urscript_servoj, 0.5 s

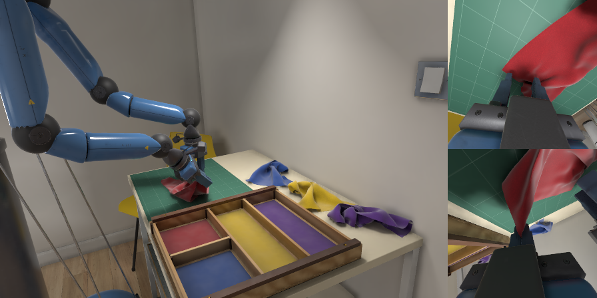R joints -15 -8 85 -4 -35 -151, 507 -113 865, 66 13 -74, 11 96 27, 6. L joints -21 23 51 0 -74 -50, 520 47 835, 0 1 -100, -95 -32 0, 44. Torso joints 837. Base. Camera 195 -1021 1286, 37 88 -31, 91 -41 -7
servoj([-0.2561, -0.1359, 1.4839, -0.0673, -0.6101, -2.6300]) # right
rq_move(239) # right
servoj([-0.3697, 0.4039, 0.8876, -0.0071, -1.2909, -0.8736]) # left
rq_move(136) # left
set_torso([0.837])
set_base([0.000, 0.000, 0.0000])

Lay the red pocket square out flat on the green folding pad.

rq_move(255) # right
servoj([-0.3893, 0.4451, 0.8072, -0.0028, -1.2485, -0.5614]) # left
set_base([0.000, 0.000, 0.0002])
